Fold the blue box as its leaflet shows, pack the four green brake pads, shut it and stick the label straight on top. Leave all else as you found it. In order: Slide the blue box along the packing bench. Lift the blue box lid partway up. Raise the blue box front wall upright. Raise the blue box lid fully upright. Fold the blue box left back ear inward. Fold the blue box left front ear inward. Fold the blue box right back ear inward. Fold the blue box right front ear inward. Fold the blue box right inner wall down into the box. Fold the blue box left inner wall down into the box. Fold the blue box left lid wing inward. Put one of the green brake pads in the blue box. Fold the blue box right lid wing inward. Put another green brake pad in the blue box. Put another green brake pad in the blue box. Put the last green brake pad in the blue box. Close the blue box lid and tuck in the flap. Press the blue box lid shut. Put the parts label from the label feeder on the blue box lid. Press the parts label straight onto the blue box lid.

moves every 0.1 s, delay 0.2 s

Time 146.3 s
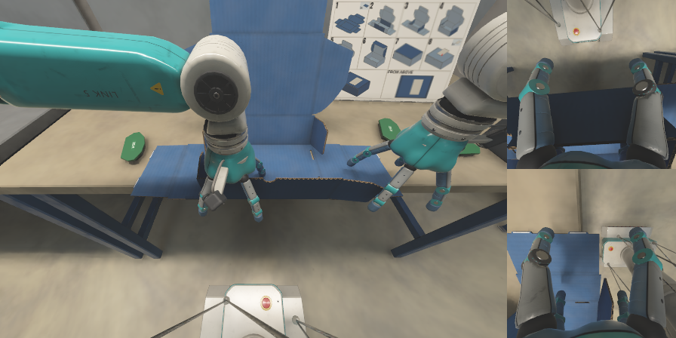C551 R566568297501600501431501428126t500428624i573500623m500573623r427500623e626480275 L491574295500600498423499436126t500572623i573500623m500427623r427500623e420509283 E500550

R500498508
R500497515
R499497517 Lt500501500
R499497517500502500500
R498497517500507500500
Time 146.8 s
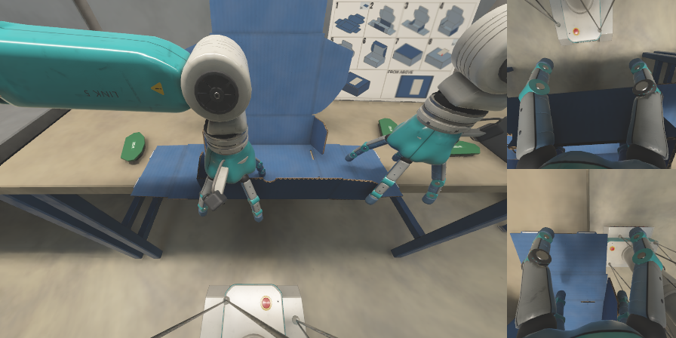C551 R566567301501600501431501428126t500428624i573500623m500573623r427500623e625480276 L491573295500600498423499436126t500573623i573500623m500427623r427500623e420509283 E500550

R495498517500511500500
R492499515500513500500 Lt500499500m500507503
R489499512500514500500
R486499509500514500500
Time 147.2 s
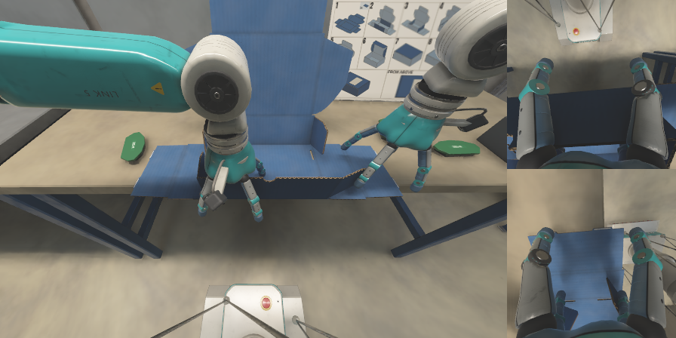C551 R564567309501600501423501437126t500428624i573500623m500573623r427500623e622481279 L491573295500600498423499436126t500573623i573500623m500427623r427500623e420509284 E500550

R485499506500514500500
R484499503500514500500m500500499
R483499500500513500500 Lr504500501
R483499496500511500500
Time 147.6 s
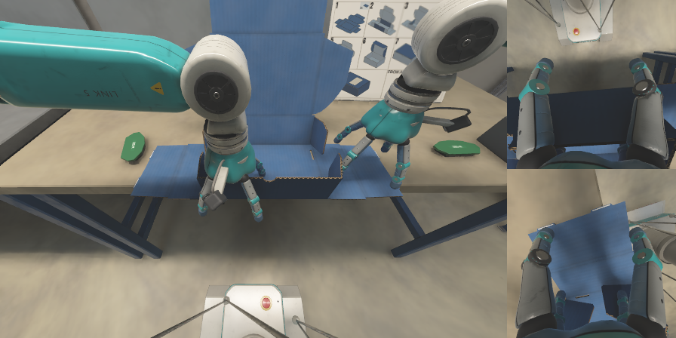C551 R558567312501600500411501454126t500428624i573500623m500572624r427500623e618483282 L491573295500600498423499436126t500572623i573500623m500427623r427500623e420509284 E500550

R484499493500510500500
R485499492500509500500m500503499
R485499492500508500500
R486499491500506500500m500504499e492502504
